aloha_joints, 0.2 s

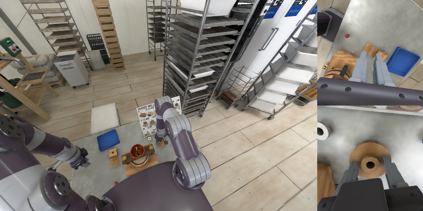R joints 4 67 20 95 3 -1 -21, 395 -211 26, -1 0 -100, 25 -97 0, 56. L joints 19 22 9 131 0 18 -89, 334 280 281, 0 0 -100, 94 34 0, 18. Torso joints 862. Base. Camera 18 -31 938, 63 -27 -73, -39 -92 0
[0.325, 0.380, 0.156, 2.293, 0.002, 0.309, -1.551, 0.19, 0.066, 1.170, 0.343, 1.650, 0.054, -0.015, -0.369, 0.60, 0.862, 0.000, 0.000, 0.000]

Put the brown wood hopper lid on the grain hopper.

[0.325, 0.379, 0.154, 2.293, 0.003, 0.315, -1.551, 0.19, 0.067, 1.175, 0.347, 1.646, 0.050, -0.023, -0.366, 0.60, 0.862, 0.000, 0.000, 0.000]
